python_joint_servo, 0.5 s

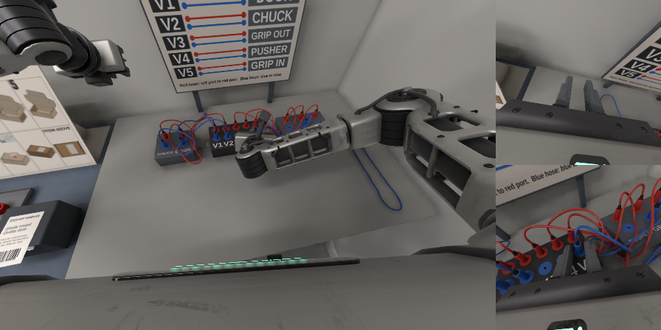R joints 72 17 -111 105 5 -95 -67, 499 -61 64, 88 -17 -44, -18 -98 3, 23. L joints 98 64 -97 114 47 -67 -109, 554 300 239, 75 13 -64, 17 -98 0, 23. Torso joints 426. Base. Head -3 57. Camera 109 -4 465, 54 -3 -84, -6 -100 0
right.servo_j([1.253, 0.305, -1.944, 1.831, 0.084, -1.659, -1.164])
right.gripper.move(0.023)
left.servo_j([1.711, 1.115, -1.693, 1.993, 0.823, -1.164, -1.909])
left.gripper.move(0.023)
torso.move(0.426)
base.move(0.000, 0.000, 0.000)
head.move(-0.059, 1.001)

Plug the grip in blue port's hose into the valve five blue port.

right.servo_j([1.255, 0.303, -1.918, 1.975, 0.108, -1.798, -1.165])
head.move(-0.057, 0.998)
